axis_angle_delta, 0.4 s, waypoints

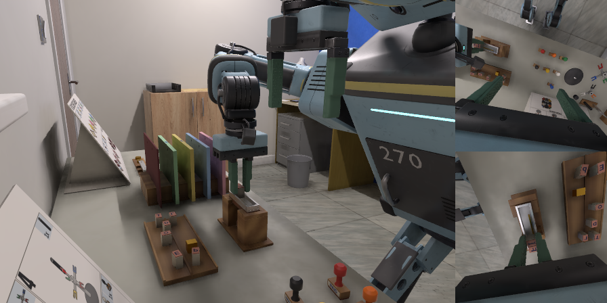R 403 -228 104, 0 1 -100, 100 -9 0, 19. L 432 -6 313, 0 0 -100, 0 100 0, 110. Base. Camera 735 349 365, -45 -86 -26, -89 46 -1

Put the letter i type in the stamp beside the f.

right position: 0.0 -0.1 -0.1; rotation: -0.83 -0.18 0.53 0.5; gripper: 3.4
left position: 0.0 0.0 0.0
base: 0.0 0.0 0.0
